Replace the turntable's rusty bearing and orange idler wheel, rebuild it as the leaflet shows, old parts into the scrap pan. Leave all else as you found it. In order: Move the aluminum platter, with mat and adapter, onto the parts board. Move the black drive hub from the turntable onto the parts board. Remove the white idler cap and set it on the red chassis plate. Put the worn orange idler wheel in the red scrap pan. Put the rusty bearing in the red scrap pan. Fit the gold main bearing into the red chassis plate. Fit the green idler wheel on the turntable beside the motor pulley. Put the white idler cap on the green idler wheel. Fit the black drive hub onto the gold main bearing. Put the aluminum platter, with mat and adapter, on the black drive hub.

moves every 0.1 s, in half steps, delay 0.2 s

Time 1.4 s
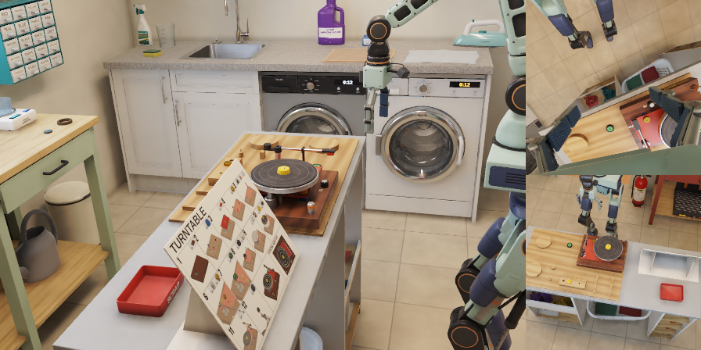C525 R578647649499600501455500411138e652534630

hold
B501501500
B502504500
B505509500
B507514500
B510518500
B512521500
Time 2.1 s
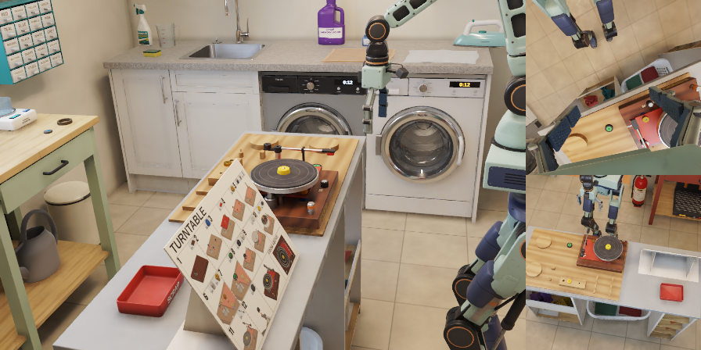C525 R577647648499600501455500411138e651534629

B514525500
B515528500
B517531500
B518533500
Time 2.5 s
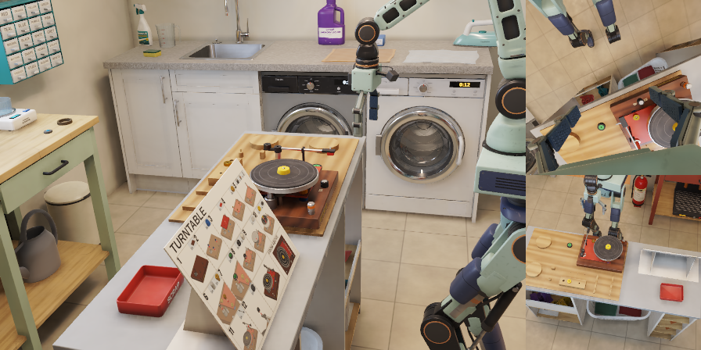C525 R566647641499600501455500411138e639534621

B519535500
B519536500
B520537500
B521538500
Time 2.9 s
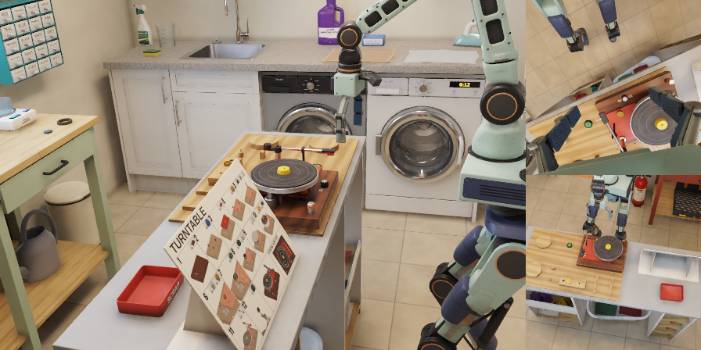C525 R554647633499600501455500411138e629534614

B520537500
B520536500
B519535500
B518533500
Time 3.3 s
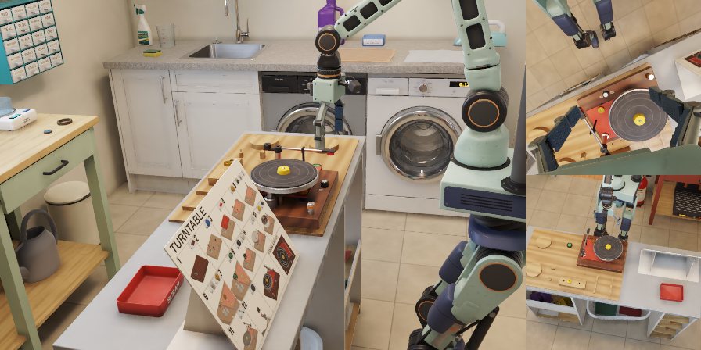C525 R539647622499600501455500411138e613534603

B517530499
B516528499
B514525500
B511521501
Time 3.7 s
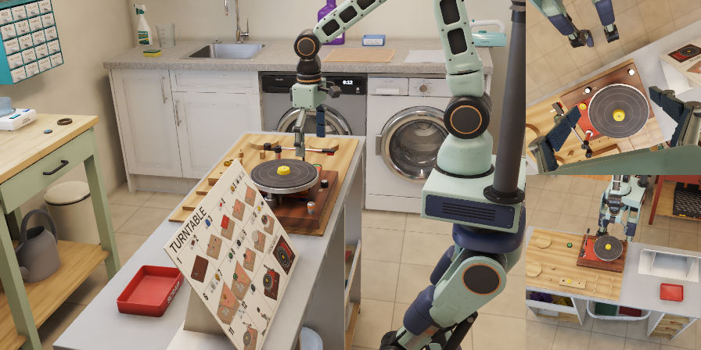C525 R524647612499600501455500411138e597534592

B509517500
B507514500
B505509500
B502504500
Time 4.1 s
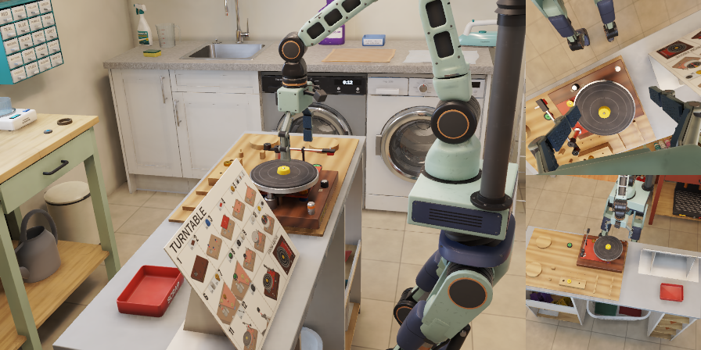C525 R516647606499600501455500411138e589534586

hold
hold
hold
R500500502500500500460
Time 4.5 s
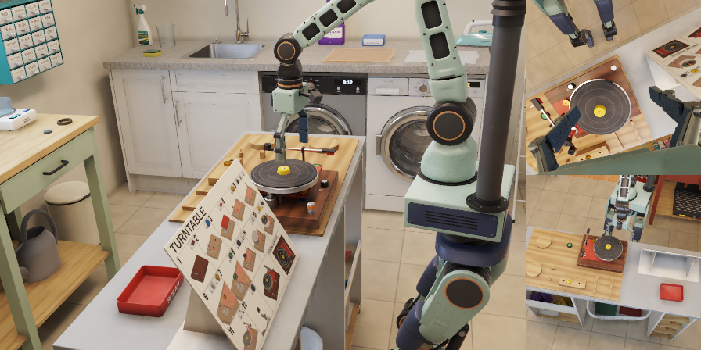C525 R514647605499600501455500411138e588534586

R509500509496502504460
R517500517491506511460
R526498526485510517460
R531494532484512521460
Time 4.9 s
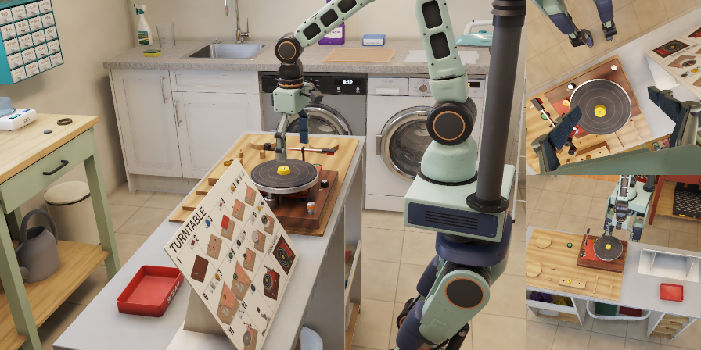C525 R515647606497600499454498411124e591533586

R531492532482514526460
R531492530480516526460
R529492530480516526460
R526494528480514526472
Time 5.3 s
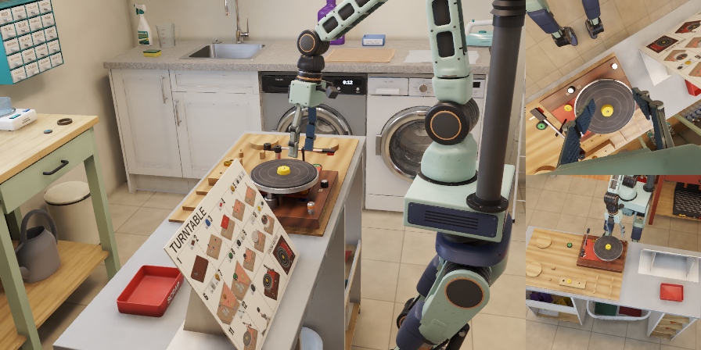C525 R521646612482598488449481416074e599531584

R526496526478514526500
R526498526478514526500
R524502526480514526500
R524504524480516526500
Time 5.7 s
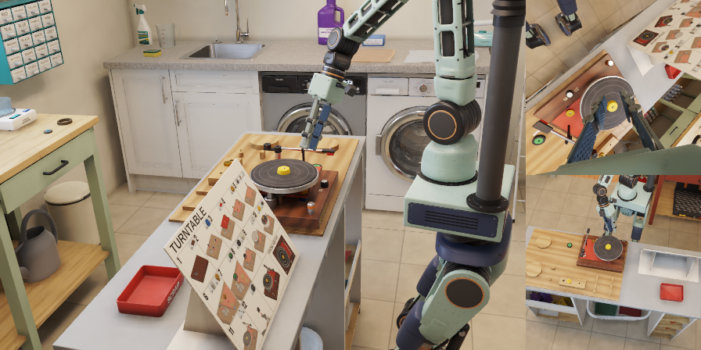C525 R528645618458587475446454429032e604531584

R524510522480516526500
R522514520480514526500
R520518518480514526500
R516522519480514526500
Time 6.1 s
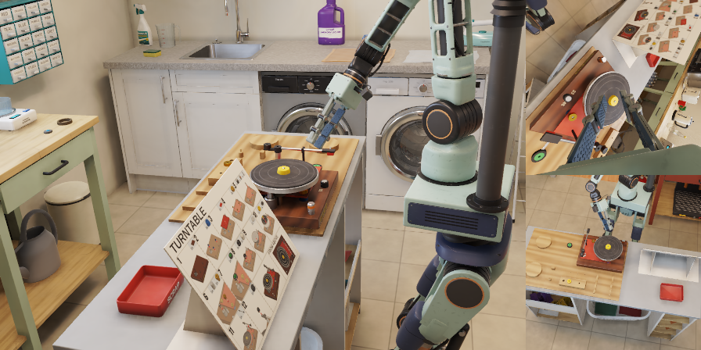C525 R534646624439573469450434444032e601532592

R515526515480514526500
R513528515480514526500
R511530513480516526500
R511530513480516526500
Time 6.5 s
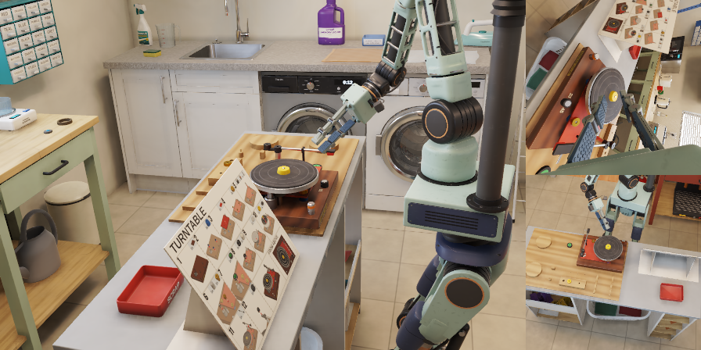C525 R537651627422554467460418460032e595538611

R509534511478514528500
R507536511478514528500
R507538509480516526500
R507540507480516524500
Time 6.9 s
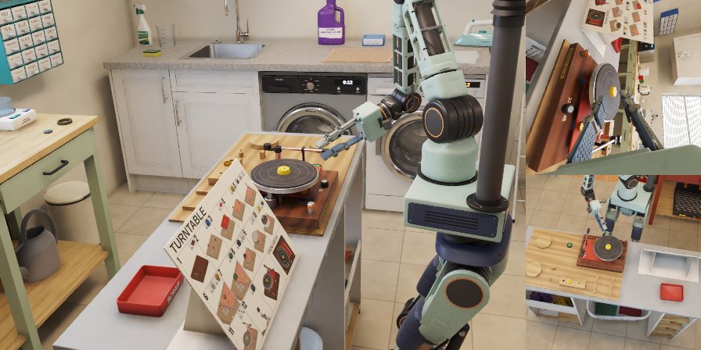C525 R539657630411534469473407475032e593549630

R503542506482514526500
R501544506482514524500
R496536504485510517500
R494524501491506511500
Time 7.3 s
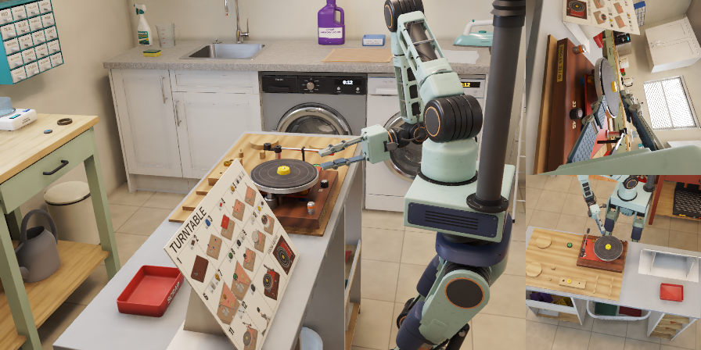C525 R540666632404511476490401492032e596572652

R496514500496504504500
R498504500
R500500500500500500500
hold
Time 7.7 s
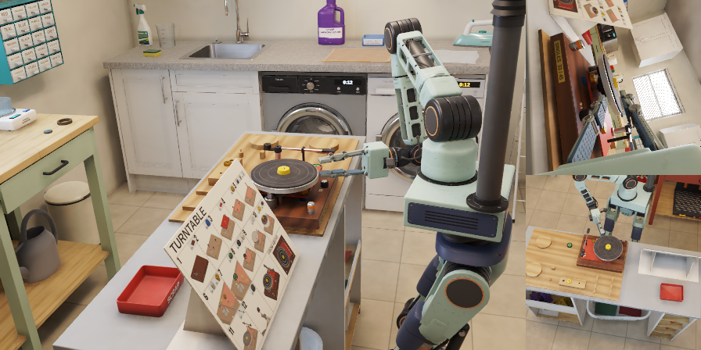C525 R540672632402500481500400500032e598587660

R500502498
R496504496
R490508495
R475508494
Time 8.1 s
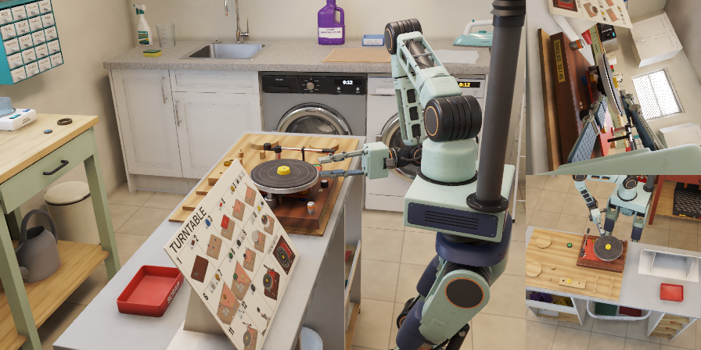C525 R540672632402500481500400500032e598587660

R463506491
R453502488e463500493
R447500488e461498491
R453500490
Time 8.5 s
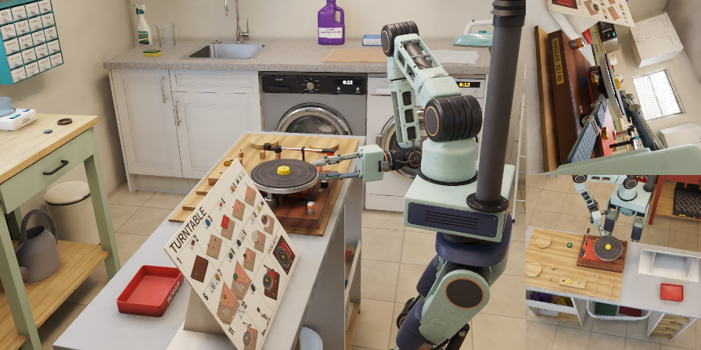C525 R533674631402500481500400500032e593589660

R465500493
R478500496
R488500499
hold
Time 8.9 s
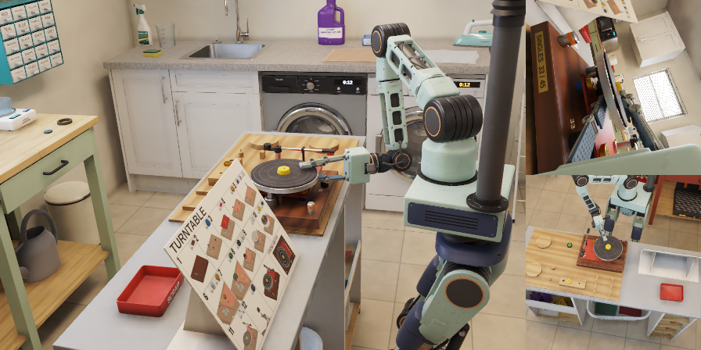C525 R524674628402500481500400500032e588588659

hold
R500500500500500500468
hold
hold
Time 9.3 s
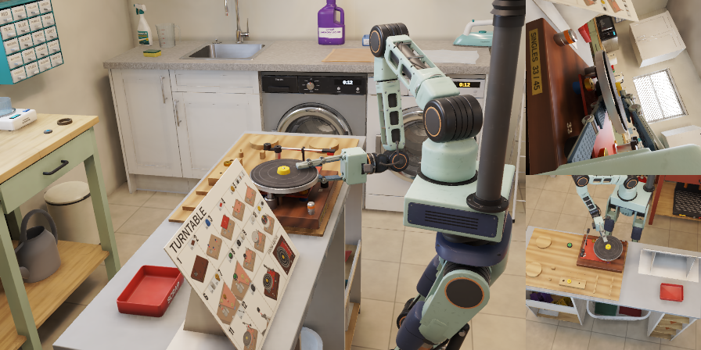C525 R523674628402500481500400500032e588588659

hold
hold
hold
hold
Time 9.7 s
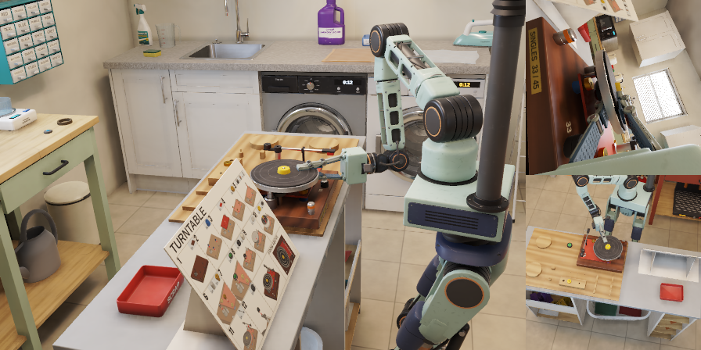C525 R523674629402499481501400500018e588588659

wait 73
R500498498498498500500
R500494498498498504500
R500490498499498506500
R500482498497500508500
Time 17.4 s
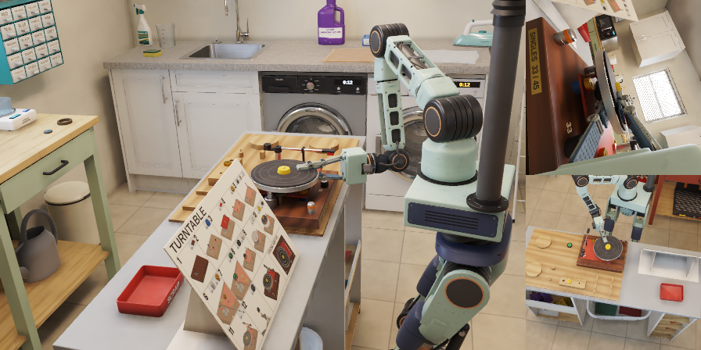C525 R523674629402499481501400500017e588589659

R500476498
R500470500
R500470500
R500470500
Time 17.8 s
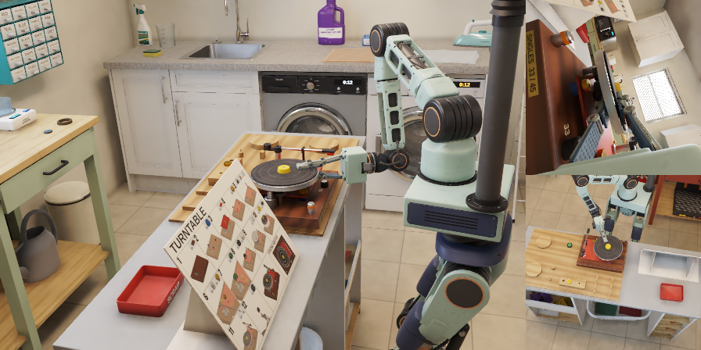C525 R523671628402499481501400501017e588586658

R500470500
R502468500
R515464507
R530458518499502508500
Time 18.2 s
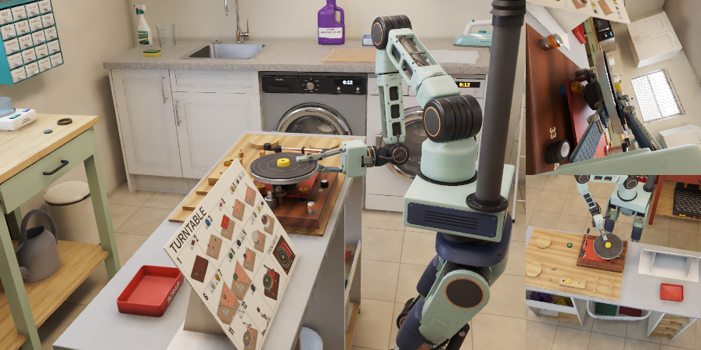C525 R523667629402498481502400501017e589582656

R546452542499506508500
R554454564499510508500
R557462583501512506500
R558472591501512506500
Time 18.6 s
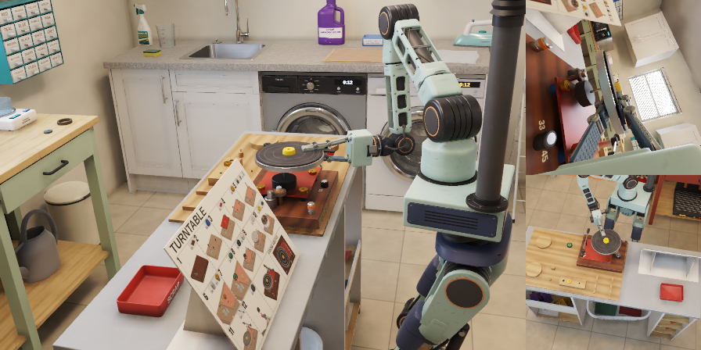C525 R530658635401498483502400501017e597571652

R556484596499514506500
R555492602499516508500
R553500600501516508500
R553506600501516506500
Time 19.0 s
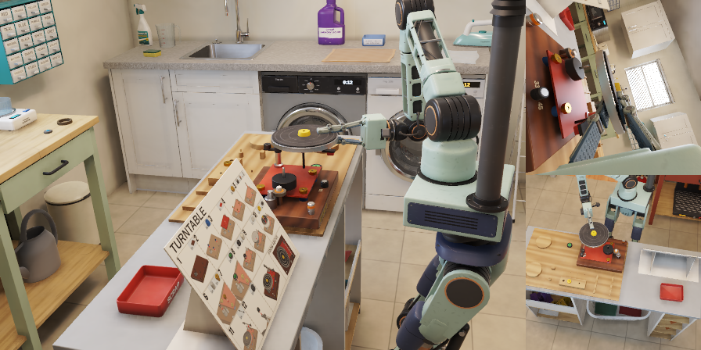C525 R541654652400498491502400501017e604568651

R551512600501516506500
R549518600501516506500e552540524
R547526600501518506500e552546524
R546530598501518506500
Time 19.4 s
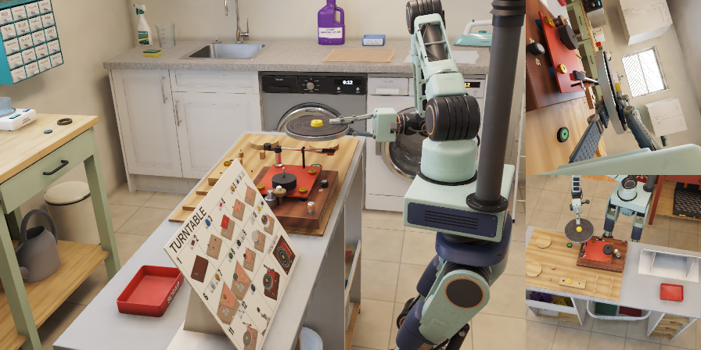C525 R554656676400497502503400500017e614575655

R542534597501516506500
R538538595501516506500
R538544595501516506500
R536548591501516506500
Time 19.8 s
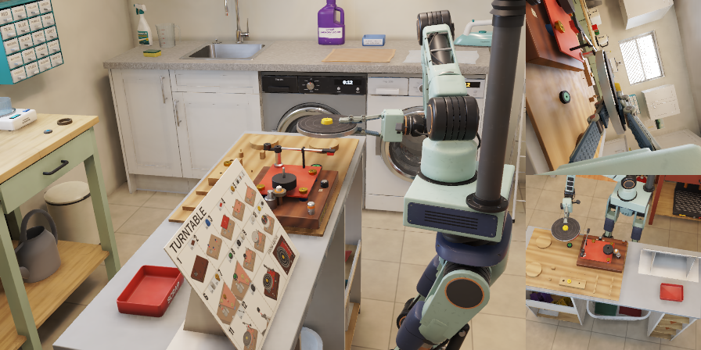C525 R564664698401497513503400500017e621587660

R532552590503514506500
R527554586502514504500
R519552579502512504500
R512548565503510506500
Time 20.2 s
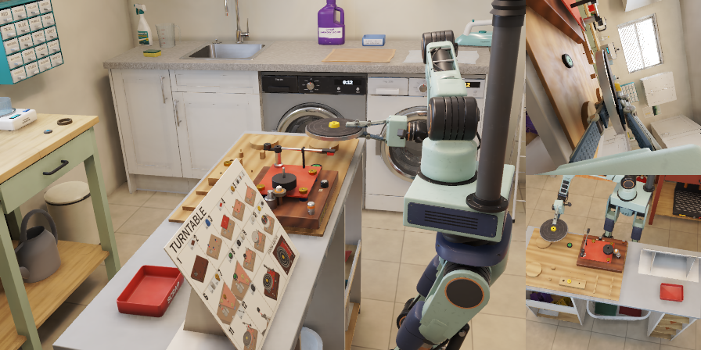C525 R571675715402497521503400500017e625599664

R500536548503508506500
R492520529501508506500
R491502513
hold
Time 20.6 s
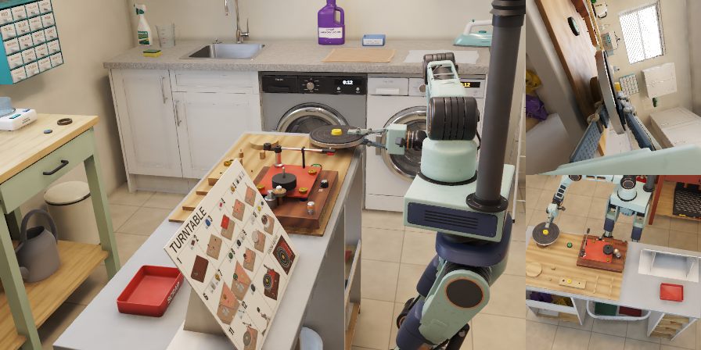C525 R574687729404498527502400500017e627614666

R500490500
hold
hold
hold
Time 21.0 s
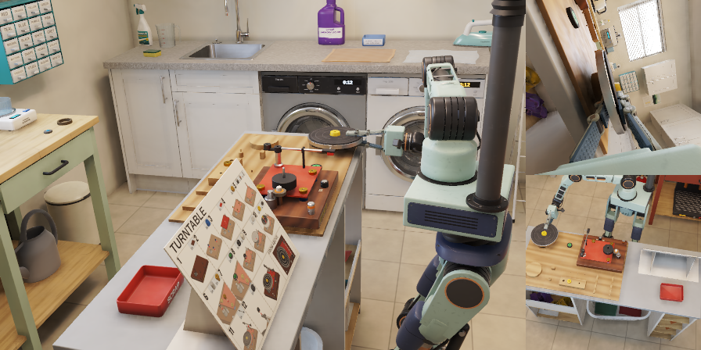C525 R573689731404498529502400500017e626615666

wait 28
R502500504
R507506509
R507512507503500506500
R502512500
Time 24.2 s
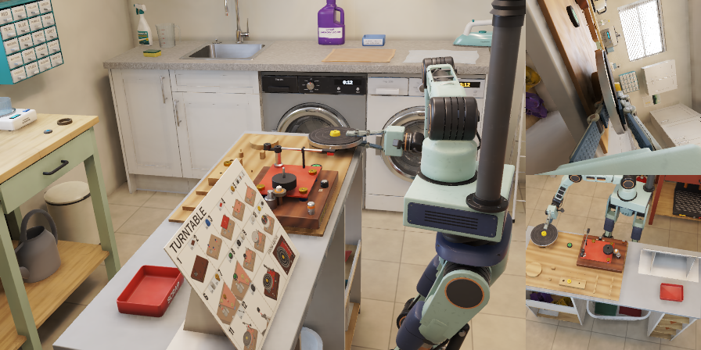C525 R573690732404498529502400500017e627618666

R498510498
R498506498
R500504498500500502500
R500506498500500500500
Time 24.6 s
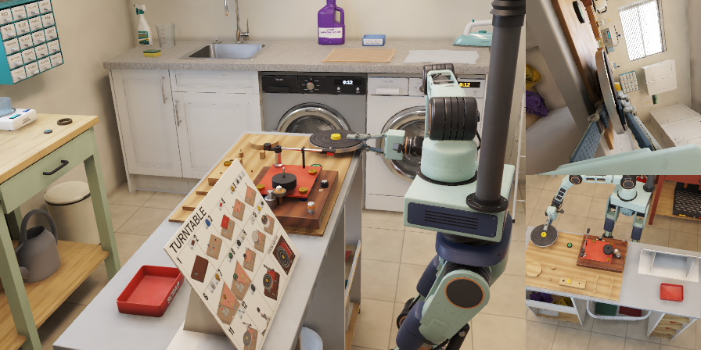C525 R573693733404497529503400499017e627621666

R500508498498500498500
R500508498496500498515
R500508498496500498505
hold
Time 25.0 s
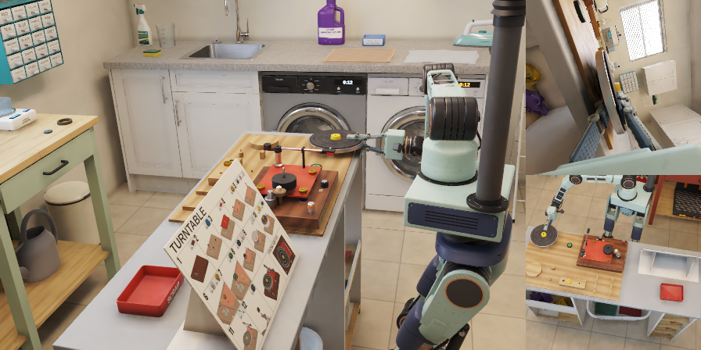C525 R573693733404498529501400498017e627621666

hold
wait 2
R500516498498500498506
R502518498
R506518496498498496500e492506501
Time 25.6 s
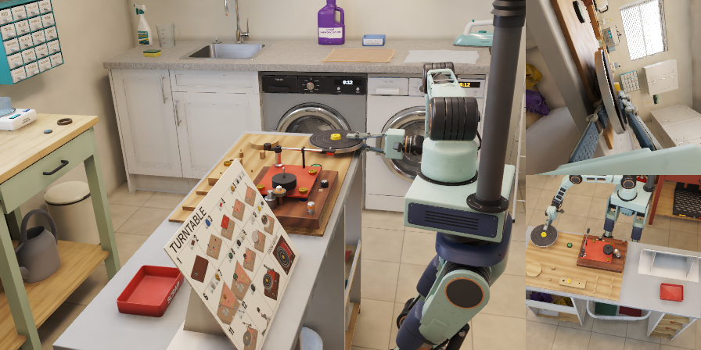C525 R573692733404499529501400499022e627620666

R516520495
R535518487
R559516481496502500500
R574514478
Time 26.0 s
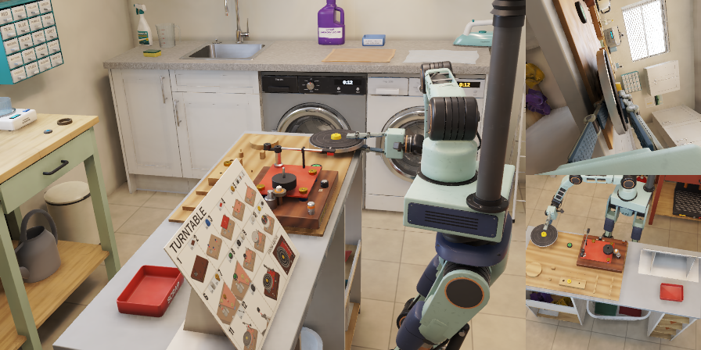C525 R574693733404500528500400499025e626620666

R568498476500498500496
R549470468505494494500
R527440460509490487500
R497426444512484481500
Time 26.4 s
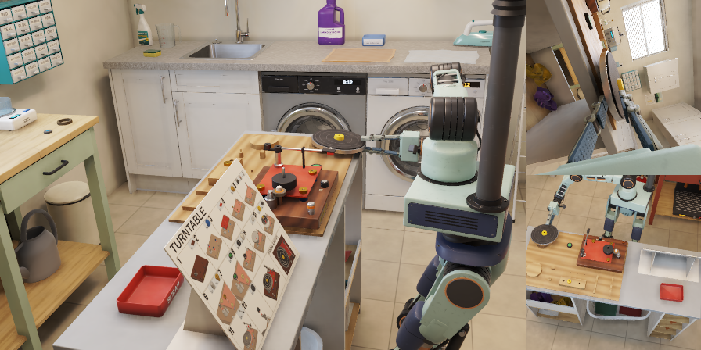C525 R589694727404501528499400500025e634617665

R474424432516480477500
R460430427518478474500e442380481
R454438426518476472500
R450446428518474472500
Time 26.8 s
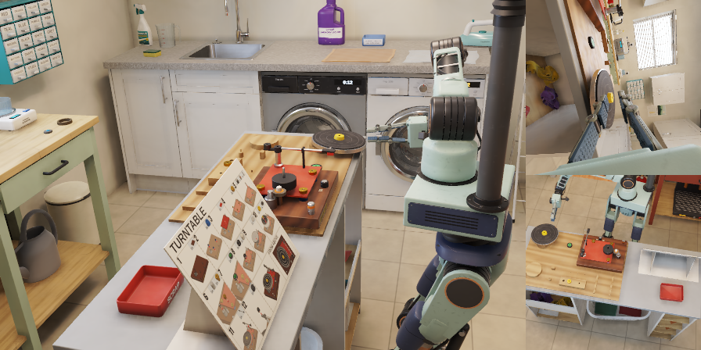C525 R588678715403513519484402489024e627592662

R450452430518476472500
R448458432518476472500
R448464434518476472500
R446468434518476472500
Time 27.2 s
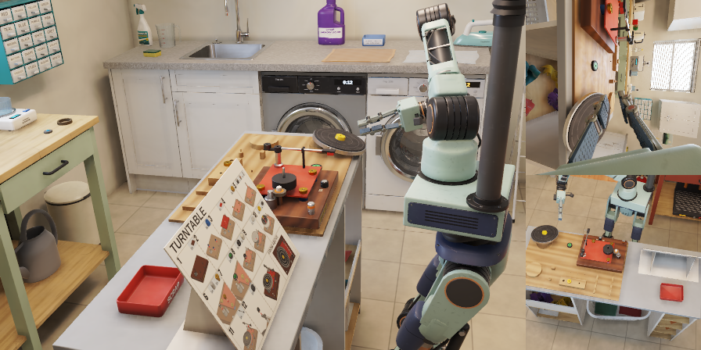C525 R577666699405532507468410472024e614570652

R448470436518476472500
R446472436518476472500
R449476438516478473500
R449478438516478473500
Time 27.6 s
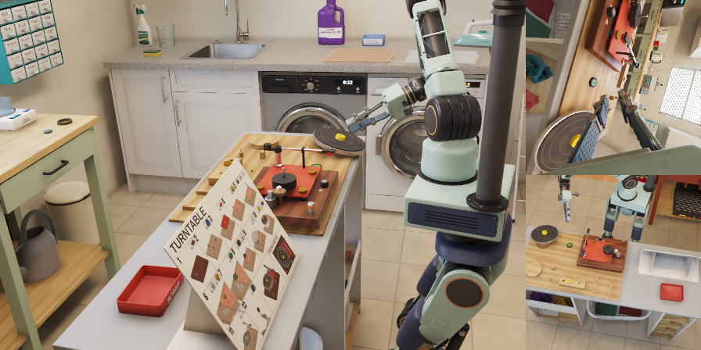C525 R567660687412548498458421456024e605557641

R449480440518478474500
R445482438518478474500
R445486438516478473500
R445488438518478472500
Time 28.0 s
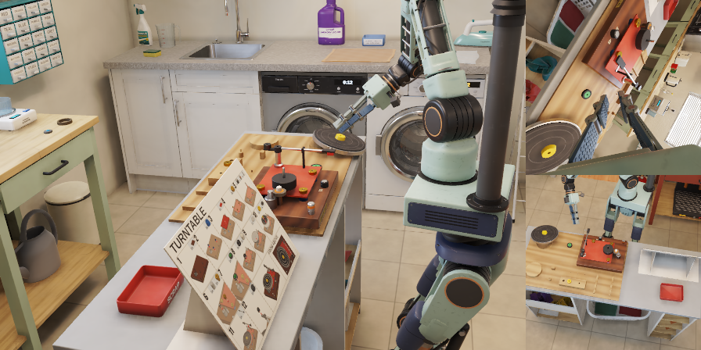C525 R554654672426567493451440437024e597541617

R445488438518478474500
R442490435518478474500
R438494433518480472500
R434498433518480472500
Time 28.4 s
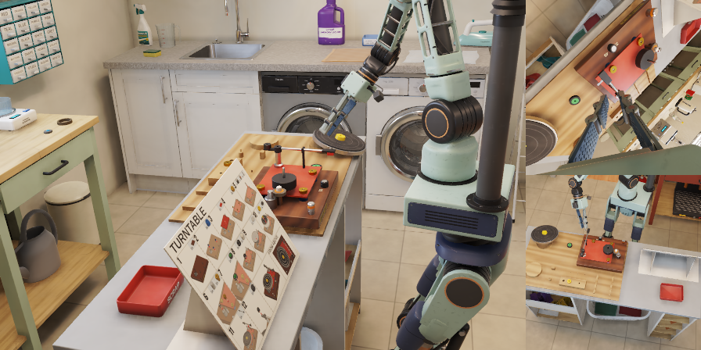C525 R543652660440580492452457424024e596535604

R434502431518480474500
R430506428518478474500
R427510426516480475500
R430516428516482477500
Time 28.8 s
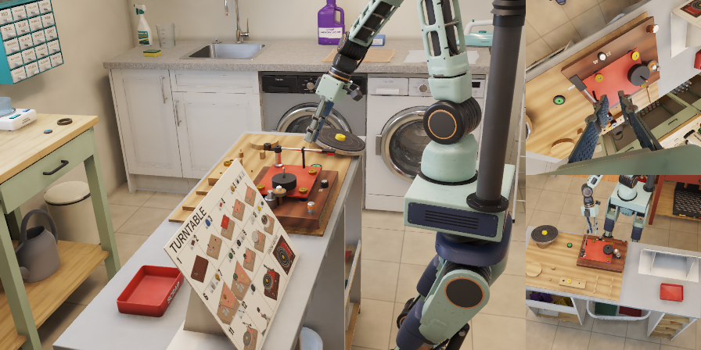C525 R527652643462592497459480411024e595533591

R434522431514484481500
R447522444511488485500
R467522467505492492500
R487512485502496496500
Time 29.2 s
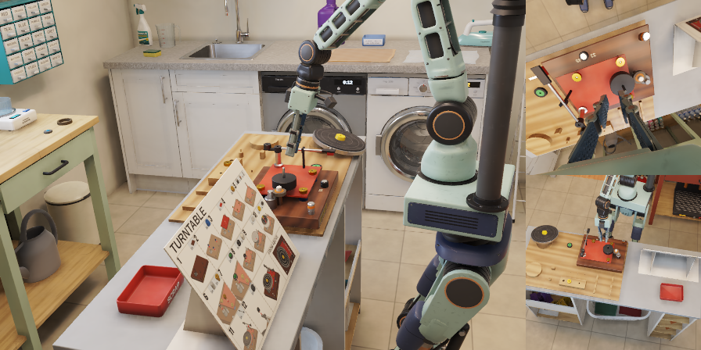C525 R511655628478597504469497405024e585535588

R498504496
hold
hold
R498510502
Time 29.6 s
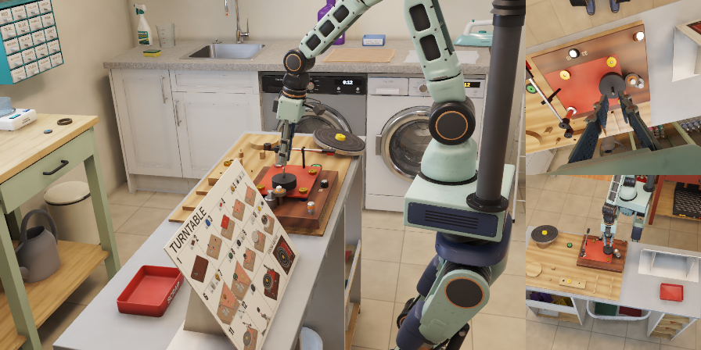C525 R509658625481598505472500404024e582535588

R498522502
R496530502
R498530500
R500522500
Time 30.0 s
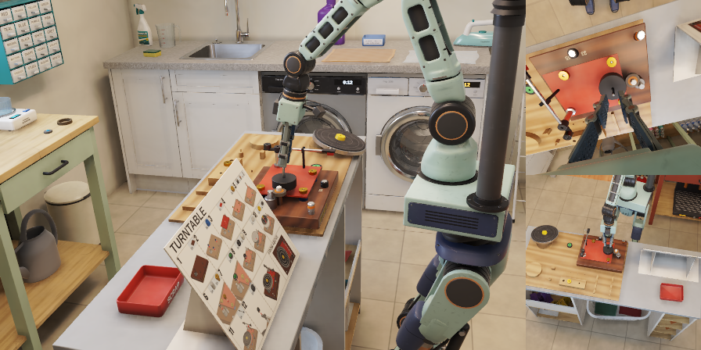C525 R508661625481598505472500404024e579536589

R500516500
R500510500
R500506500
hold
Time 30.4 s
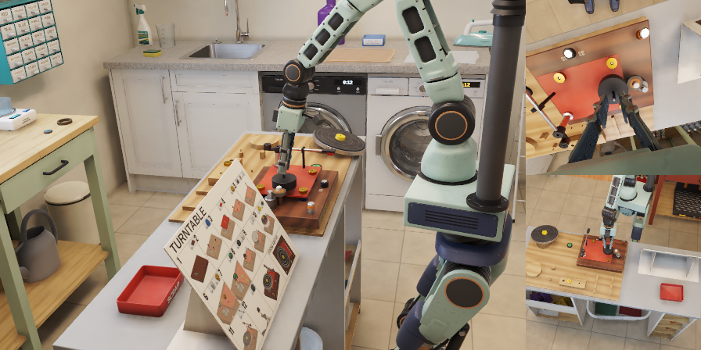C525 R508666625481598505472499404024e577538590

hold
R500500500500500500476
hold
hold
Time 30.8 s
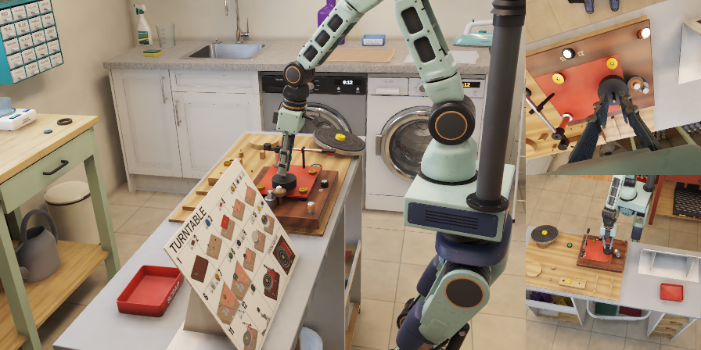C525 R508666625481598505472499404023e577538590

hold
hold
hold
hold
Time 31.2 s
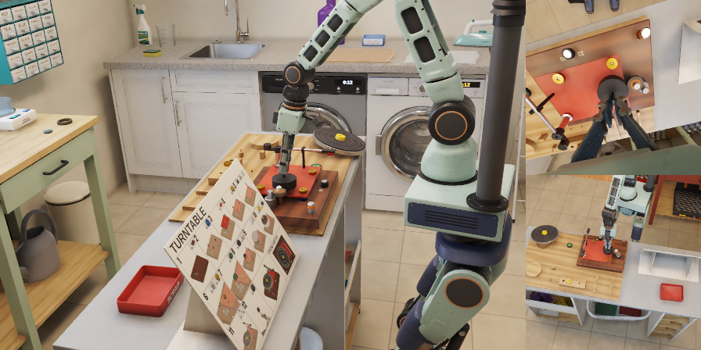C525 R508666625481598505472499404006e577538590

hold
R500492500
R500480500
R500466500
R498458502
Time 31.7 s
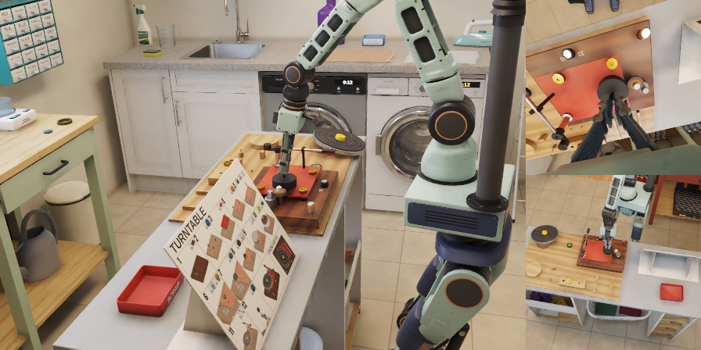C525 R508666625481598505472499404006e577537590

R487468513
R472482528
R452496550
R437502566
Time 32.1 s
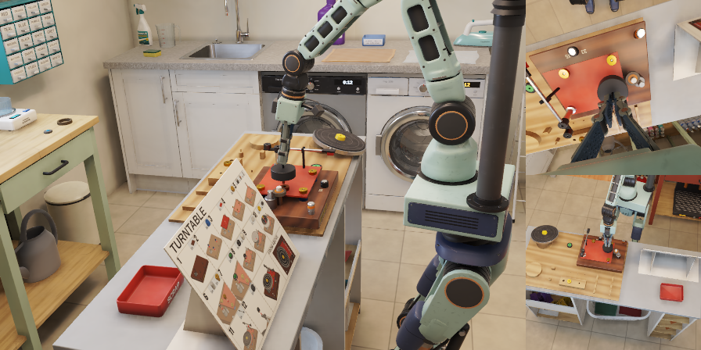C525 R507658626481598505472500404006e581536589

R432508572
R430510574
R430510572e441548537
R430512574e441554537
